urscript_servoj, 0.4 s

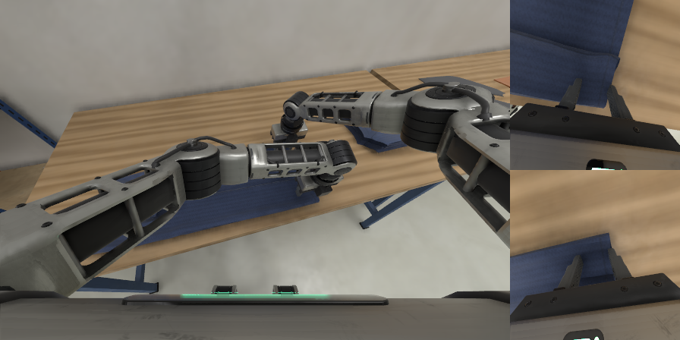R joints 78 16 -108 59 85 -58 -147, 573 -108 819, 17 4 -98, 25 -97 0, 48. L joints 61 -20 -92 59 52 -84 97, 386 -167 821, 17 4 -99, 25 -97 0, 48. Torso joints 451. Base. Head 0 54. Camera 113 0 1314, 58 0 -81, 0 -100 0
servoj([1.3700, 0.2791, -1.8865, 1.0247, 1.4863, -1.0041, -2.5673]) # right
rq_move(145) # right
servoj([1.0628, -0.3464, -1.6078, 1.0253, 0.9154, -1.4623, 1.6890]) # left
rq_move(144) # left
set_torso([0.451])
set_base([0.000, 0.000, 0.0000])
set_head([0.0004, 0.9494])

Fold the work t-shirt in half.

servoj([1.3664, 0.2781, -1.8835, 1.0210, 1.4838, -1.0036, -2.5697]) # right
servoj([1.0590, -0.3480, -1.6080, 1.0226, 0.9120, -1.4611, 1.6892]) # left
